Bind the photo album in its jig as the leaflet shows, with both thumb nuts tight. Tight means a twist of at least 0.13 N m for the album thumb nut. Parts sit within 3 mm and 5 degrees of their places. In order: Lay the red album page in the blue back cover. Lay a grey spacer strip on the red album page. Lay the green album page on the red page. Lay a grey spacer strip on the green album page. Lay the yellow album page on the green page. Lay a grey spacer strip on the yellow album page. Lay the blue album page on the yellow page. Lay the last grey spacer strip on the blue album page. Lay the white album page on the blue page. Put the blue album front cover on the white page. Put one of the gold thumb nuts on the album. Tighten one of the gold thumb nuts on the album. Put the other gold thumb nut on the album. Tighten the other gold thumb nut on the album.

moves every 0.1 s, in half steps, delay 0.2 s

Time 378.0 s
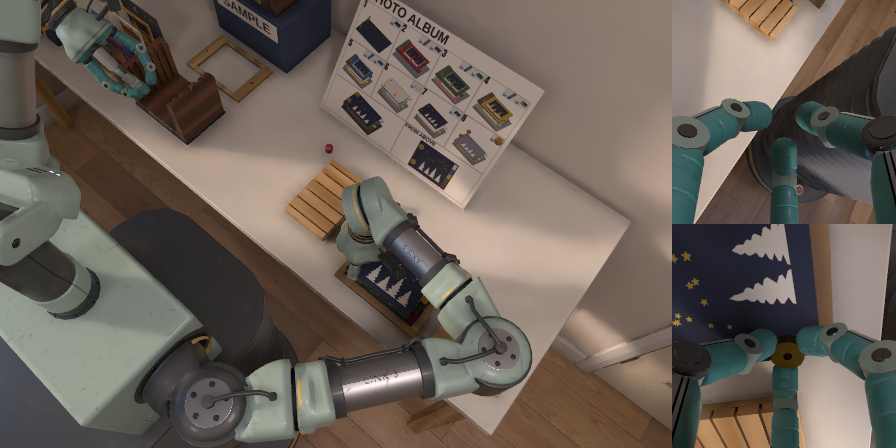C565 R519733340499600500400499498015t500486646i515509646m487509646e557673281 L420678401566567465526437427019t500518647i515491647m485491647e411594376

R499500497500612500500
R499500497500602500500t501508496i486493492m510494495
R498500499500570500500t501508496
R498500499500538500500t501509496i485492492m511494495
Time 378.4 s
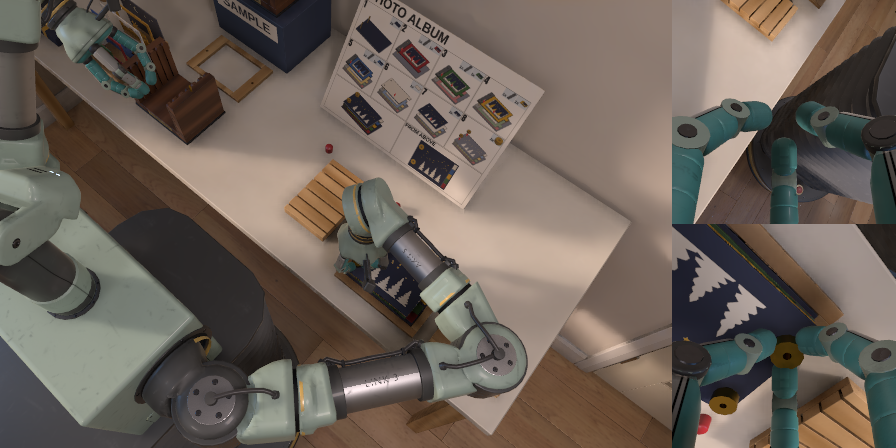C565 R519733340499600500418499557015t500486646i515509646m487508646e556678281 L420678401566567465526437427019t500518647i515491647m485491647e411594376

Rt501509496
Rt501509496
Rt501509495i485493492
Rt501508496i486494493m510495495
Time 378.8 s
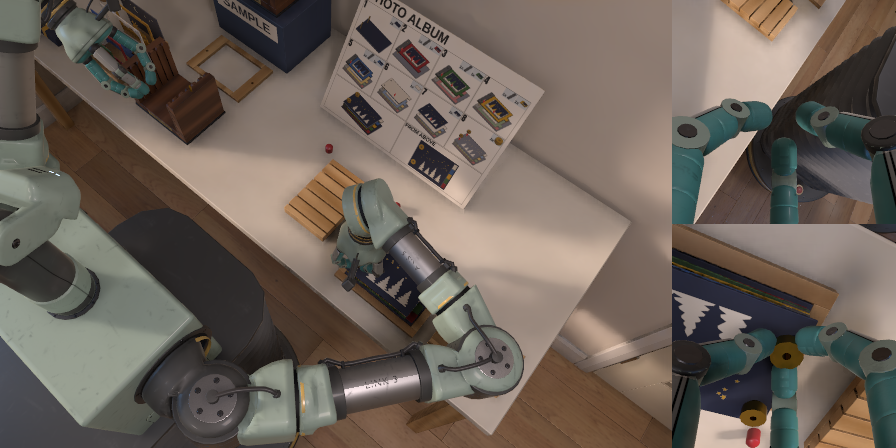C565 R519733340499600500434499575015t500486646i515508646m487508646e556680281 L420678401566567465526437427019t500518647i515491647m485491647e411594376

R498498499t501504498i494497497m504498498
Rt500499500i501500500m499500500
R498496499t500498500i501501500m498501500
Rt500497500i502501500m497501500
R499496497500490500500t500496500i503502500m497502500
R499496497501480498500t500492500i507505500m493504500
R498496499501448498500i505504500
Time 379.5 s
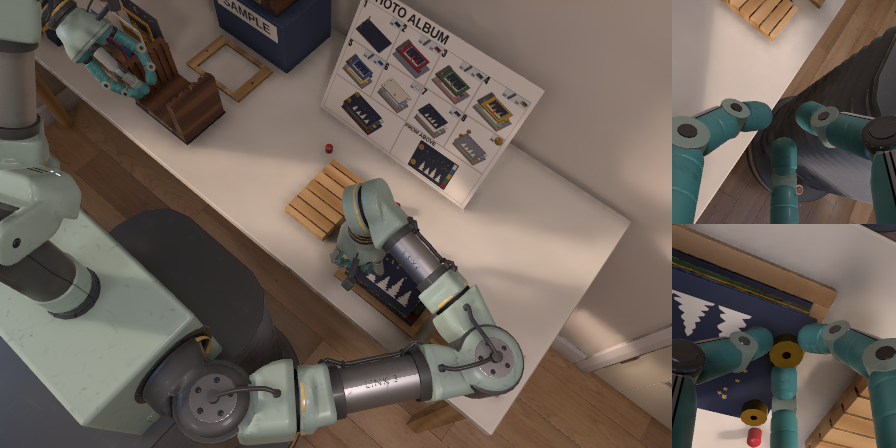C565 R519733340499600500433499574022t500482646i518509646m484509646e556680281 L420678401566567465526437427019t500518647i515491647m485491647e411594376

R498496499500414500500i503502500
R497498501500386500500
R499496502500372500500t500499500
R497498501500366500500
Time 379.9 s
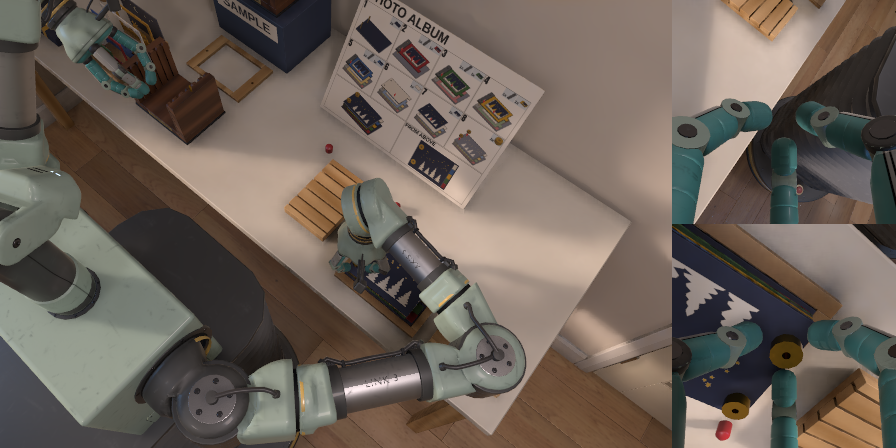C565 R519733340500600500410500543034t500475646i523513646m478513646e557676281 L420678401566567465526437427019t500518647i515491647m485491647e411594376

R497496501500364500500
R498498499500364500500
R498498499500366500500
R496498498500366500500
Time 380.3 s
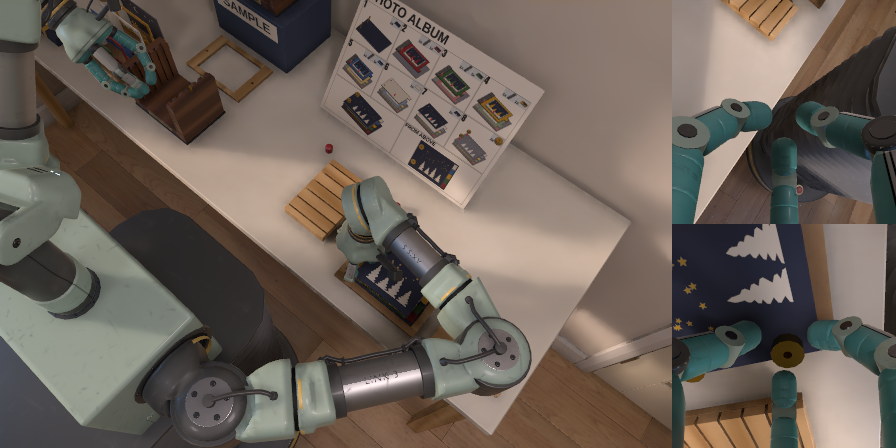C565 R518733340500600500405500470035t500475646i523513646m478513646e557671282 L420678401566567465526437427019t500518647i515491647m485491647e411594376

R496496498500366500500
R496496498500364500500
R496498498502364501500
R496498498502364501500
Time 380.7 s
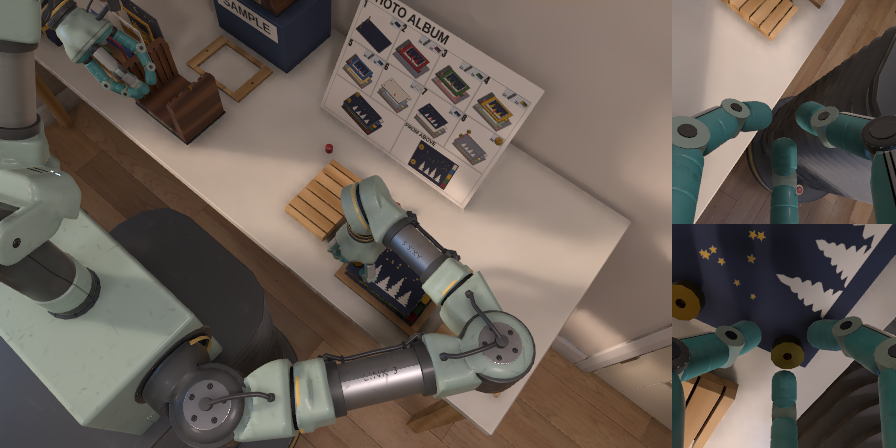C565 R518733340500600499451499413035t500475646i523513646m478513646e556666282 L420678401566567465526437427019t500518647i515491647m485491647e411594376

R496498498500366500500e495466507
R497498497501366498500
R497498497501366498500
R497496497500366500500
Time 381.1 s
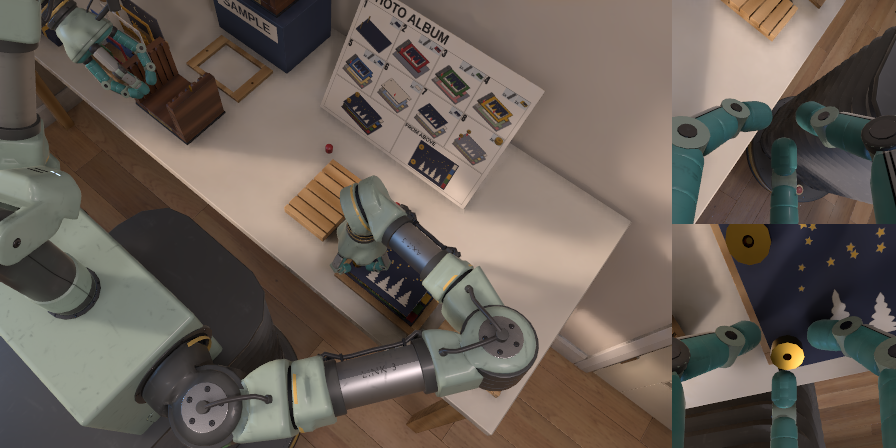C565 R518733340500600500525500403035t500475646i523513646m478513646e556661283 L420678401566567465526437427019t500518647i515491647m485491647e411594376

R499496497500364500500
R499496497500364500500
R500498496500364500500
R499498497500366500500
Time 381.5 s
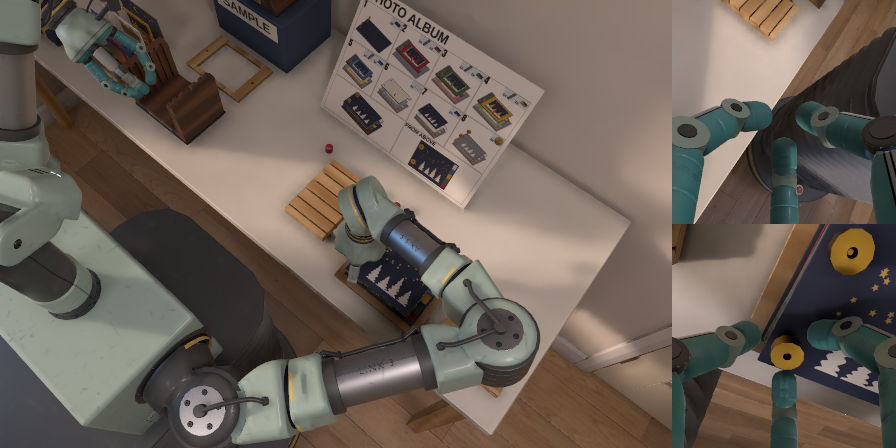C565 R518733340500600500584500446035t500475646i523513646m478513646e555657283 L420678401566567465526437427019t500518647i515491647m485491647e411594376

R499498497500366500500
R501498498500366500500
R501498498500364500500
R502498496500364500500e493472506
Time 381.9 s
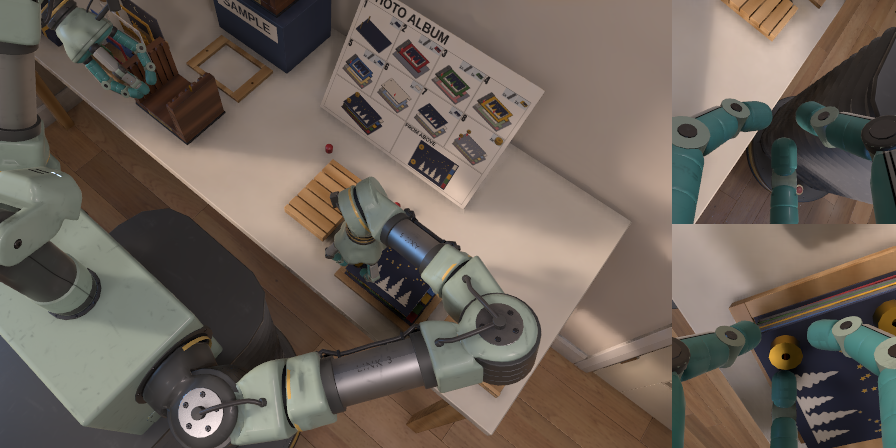C565 R518733340500600500598500519035t500475646i523513646m478513646e554653283 L420678401566567465526437427019t500518647i515491647m485491647e411594376

R501498498500364500500
R501496498500366500500
R500498500500368500500
R501498498500396500500
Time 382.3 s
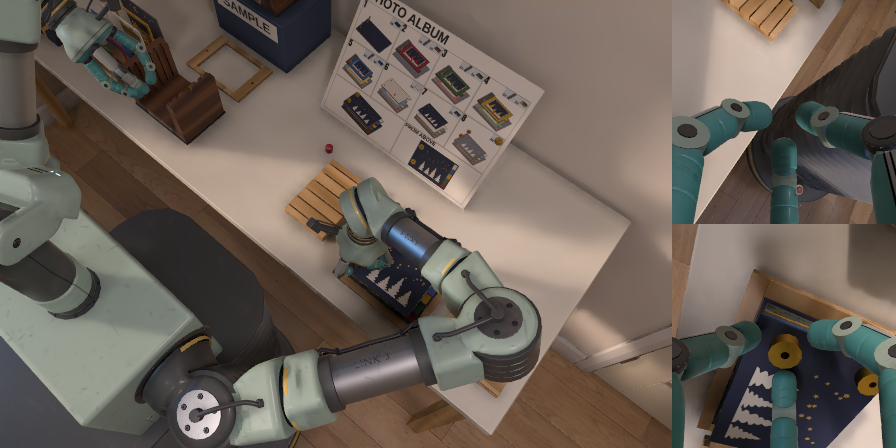C565 R518733339500600500558500581035t500475646i523513646m478513646e553648284 L420678401566567465526437427019t500518647i515491647m485491647e411593376

R498498499500436500500
R499498497
hold
hold
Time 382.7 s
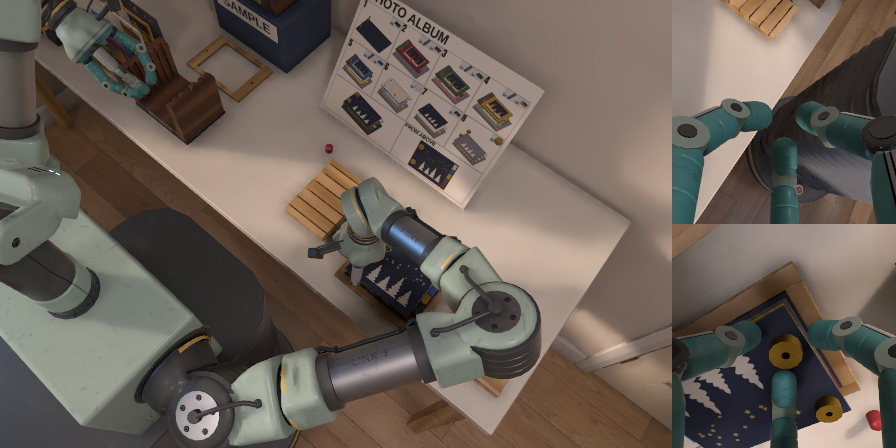C565 R518733339500600500516500599035t500475646i523513646m478513646e552646285 L420678401566567465526437427019t500518647i515491647m485491647e411594377

hold
Rt500504500i497498500m504498500
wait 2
Rt500504500i497498500m504498500
Ri497498500m504498500
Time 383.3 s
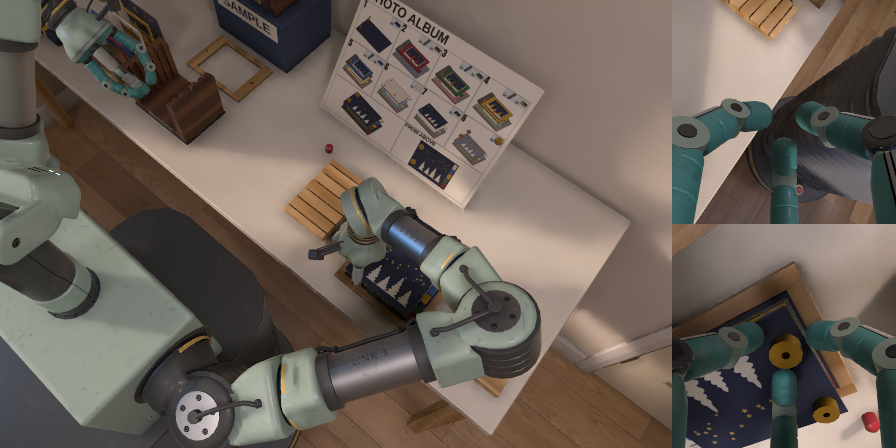C565 R518733339500600500516500599029t500478646i520511646m481511646e552646285 L420678401566567465526437427019t500518647i515491647m485491647e411593376

Rt500504500i497498500m504498500
Rt500504500i497498500m504497500
Rt500504500i497499500m504497500
Rt500504500i496499500m504497500
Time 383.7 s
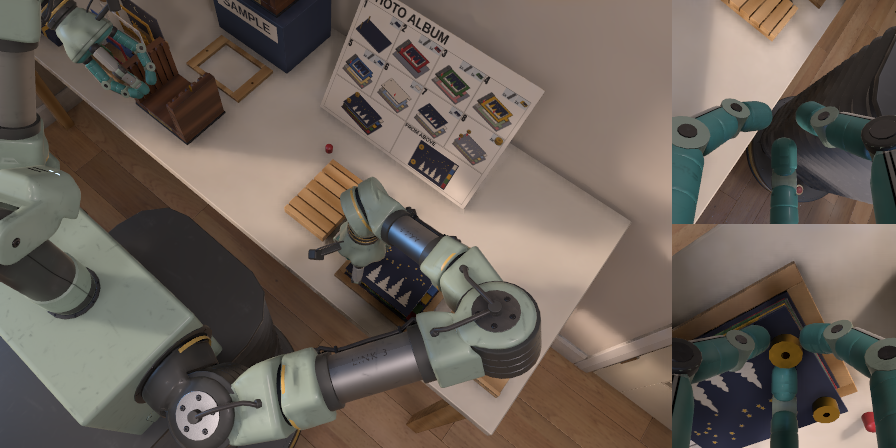C565 R518733339500600500516500599021t500482646i517509646m485509646e552646284 L420678401566567465526437427019t500518647i515491647m485491647e411593376

Rt500501500i499500500m501499499
Rt500504498i494497497m506496496
R498498499t500508496i489494494m512493493
Rt500510495i488493493m513492492
Rt500506497i492495496m509495495
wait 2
R498496499500512500500
R496496498500528500500
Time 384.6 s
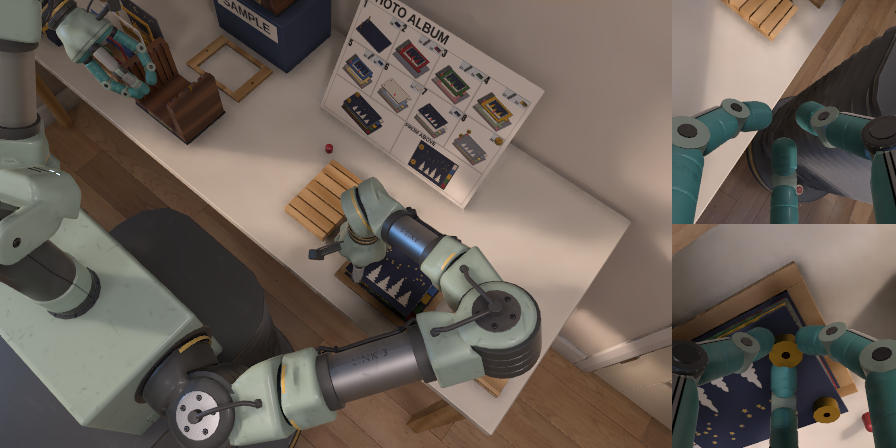C565 R518733339500600500516500599016t500484646i515508646m487507646e552646285 L420678401566567465526437427019t500518647i515491647m485491647e411593376

R496496498500550500500
R497496497500570500500
R497496497500592500500
R496496498500610500500t500507497
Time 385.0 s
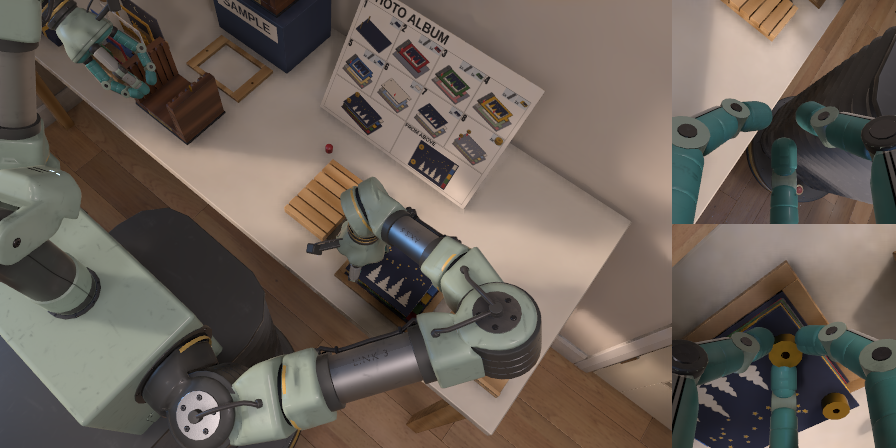C565 R518733339500600500537500593016t500484646i516508646m487507646e553647284 L420678401566567465526437427019t500518647i515491647m485491647e411593376

R496496498500622500500m508495496
R496496498500628500500
R496496498500628500500t500508496i490495495m510494495
R496496498500628500500t500509496i489494494m511494494
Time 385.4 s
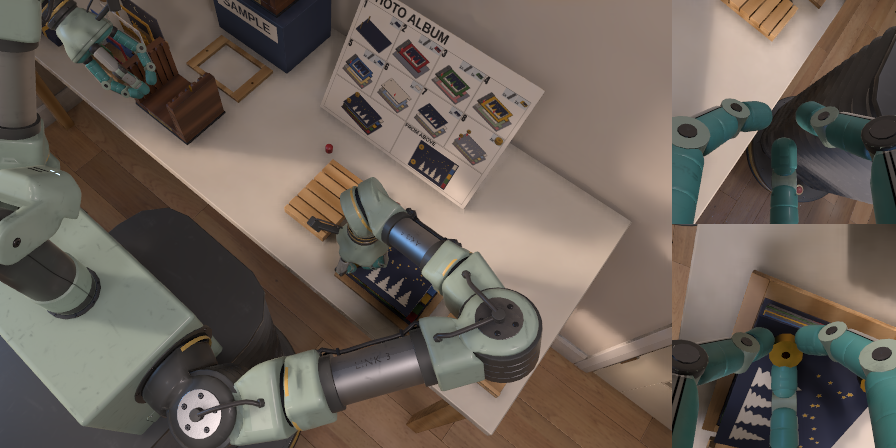C565 R518733339500600500585500552016t500484646i516508646m487508646e554651283 L420678401566567465526437427019t500518647i515491647m485491647e411593376

R496496498500628500500t500510495i487493493m513493493
R496496498501630498500m512493493e504518500
R496498498500630500500
R498498499500628500500
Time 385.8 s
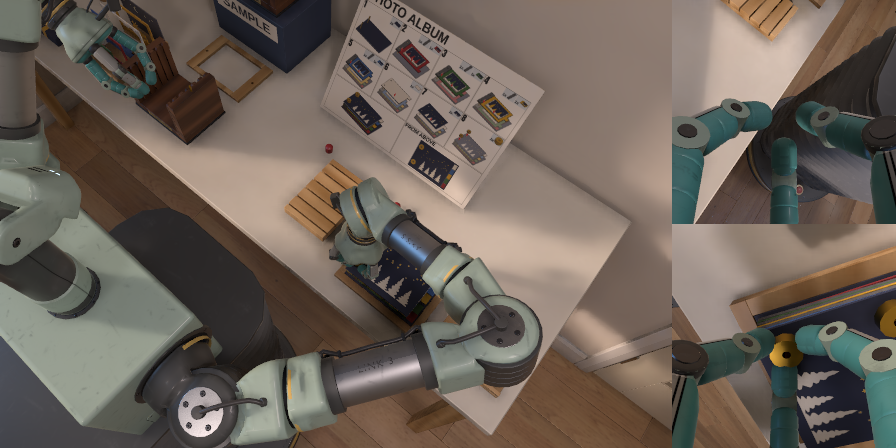C565 R518733339500600500599500483015t500485646i516508646m488508646e555655283 L420678401566567465526437427019t500518647i515491647m485491647e411593376

R497498501500628500500
R497496501500628500500
R497496501500628500500
R498496499500628500500
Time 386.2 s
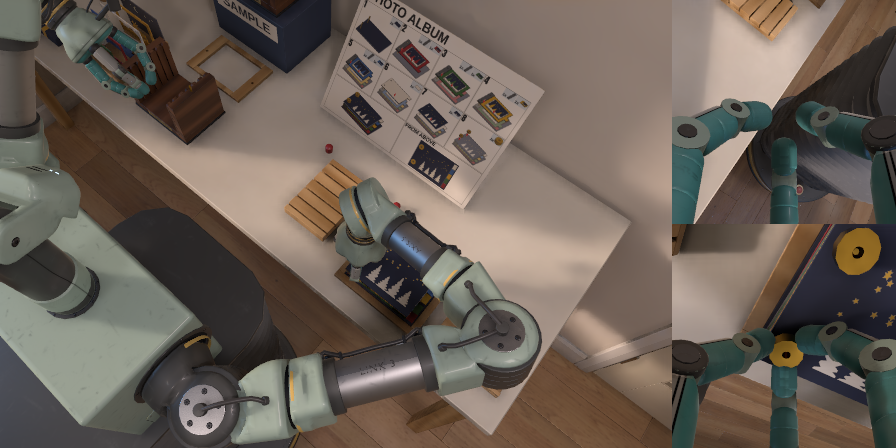C565 R518733340500600500563500422015t500485646i516508646m488507646e555659282 L420678401566567465526437427019t500518647i515491647m485491647e411593377

R498498499500628500500
R498496499500630500500
R499496502500630500500
R499496502500630500500
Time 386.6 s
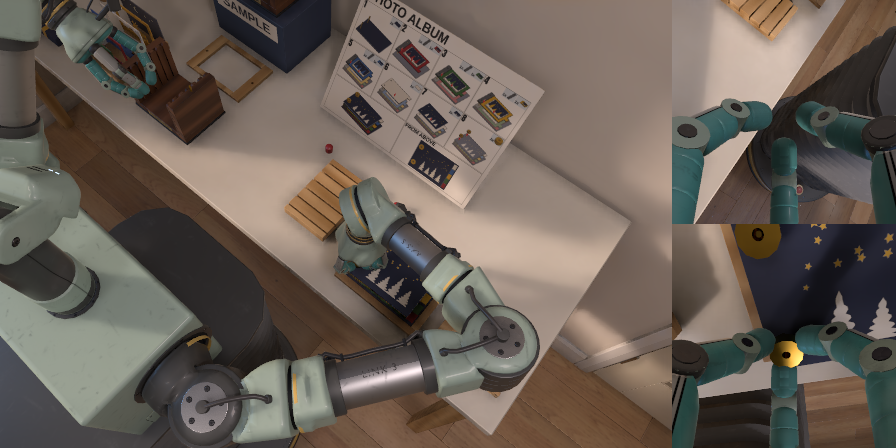C565 R518733340500600500496500400015t500485646i516508646m488507646e556663282 L420678401566567465526437427019t500518647i515491647m485491647e411593377

R499496502500628500500e502522501
R500498500500628500500
R500496500500628500500
R501496498500628500500
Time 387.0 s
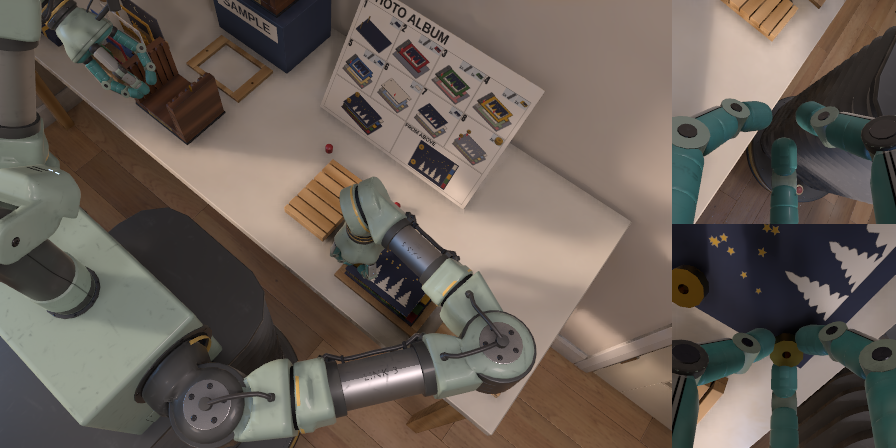C565 R518733340500600500431500427015t500485646i516508646m488507646e556667282 L420678401566567465526437427019t500518647i515491647m485491647e412593377

R501496498500628500500
R501496498500628500500
R499496497500628500500
R499496497500630500500
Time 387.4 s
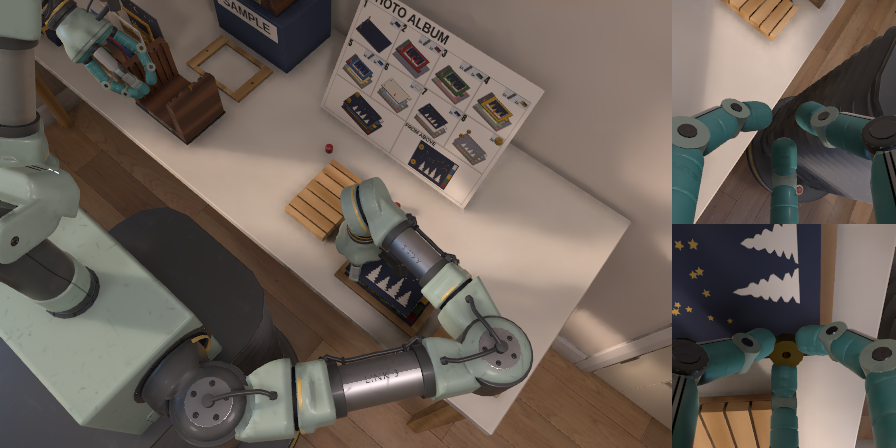C565 R518733340500600500400500491015t500485646i516508646m488507646e557673281 L420678401566567465526437427019t500518647i515491647m485491647e412593377

R499496497500630500500
R499496497500622500500
R499496497500588500500
Rt500507496i488495494m510495495
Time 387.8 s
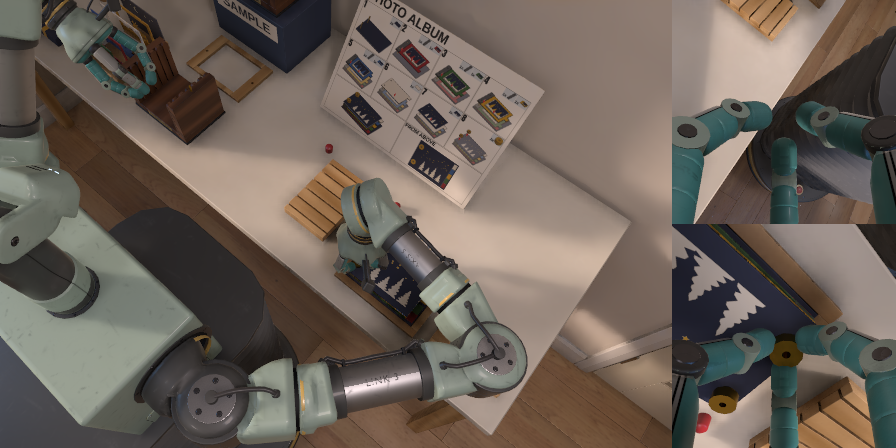C565 R519733340500600500419500559015t500485646i516508646m488507646e556678281 L420678401566567465526437427019t500518647i515491647m485491647e412593377

R498496499500518500500t500506498i491496496m508497497
hold
Rm508496496
Rt500506497
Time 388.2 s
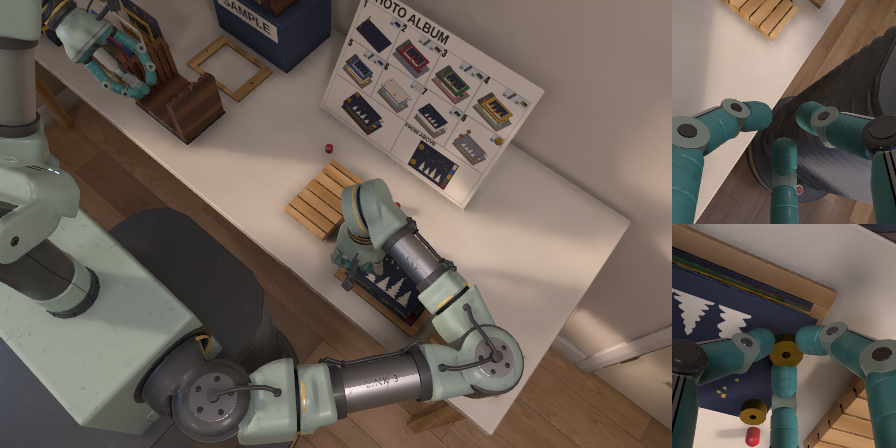C565 R519733340500600500433500575016t500484646i516508646m487508646e556680281 L420678401566567465526437427019t500518647i515491647m485491647e412593377

Rt500503498i495498498m504498498
Rt500500499i499500500m500500501
Rt500498500i501501500m499501500
Rt500497500i502501500m498502500
Rt500497500i503502499m497502499
Rt500493500i506504500m492504500
hold
Ri503502500m494503500
